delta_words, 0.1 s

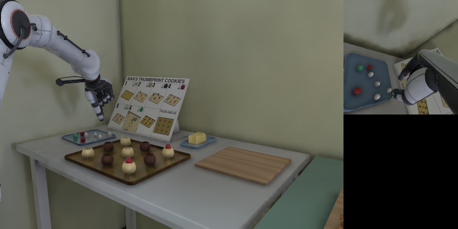R -316 228 1193, 17 96 23, -19 -19 96, 16, tips 21 40 177, 21 93 178, 9 62 105, -14 57 93, -30 55 84. Base. Camera 343, 0 19 98, 100 1 0

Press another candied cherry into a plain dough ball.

R left 15 down 1 near 11 tipnear 4 cw 1 tipleft 9 close 1t500500500i500499500m499501500r500500500l500500500 B500500500
